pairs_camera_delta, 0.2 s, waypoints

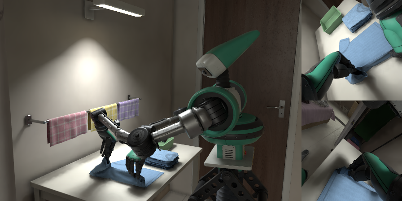R -62 348 1251, -6 99 9, -47 5 -88, 0, tips 14 41 124, 22 52 126, 2 48 126, -12 47 121, -28 48 109. L -218 278 1344, -15 98 -11, -46 -16 -87, 0, tips 13 -51 123, 22 -46 124, 0 -53 128, -13 -47 122, -28 -49 109. Base. Camera 1414, 1 -99 -15

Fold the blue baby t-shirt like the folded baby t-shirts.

R: position x=+3 y=+3 z=+6 rotation rx=-5.1 ry=-0.5 rz=+2.9 thumb thumb_x=+7 thumb_y=+39 thumb_z=-22 index index_x=-4 index_y=-25 index_z=-12 middle middle_x=+3 middle_y=-12 middle_z=-7 ring ring_x=+0 ring_y=+0 ring_z=+0 little little_x=+0 little_y=+0 little_z=+0 | L: position x=+7 y=+8 z=+17 rotation rx=-5.8 ry=-0.5 rz=+3.1 thumb thumb_x=+8 thumb_y=-34 thumb_z=-21 index index_x=-4 index_y=+20 index_z=-11 middle middle_x=+5 middle_y=+17 middle_z=-9 ring ring_x=+0 ring_y=-1 ring_z=+0 little little_x=+0 little_y=+0 little_z=+0 | base forward=+0 left=+0 turn_left=+0.0
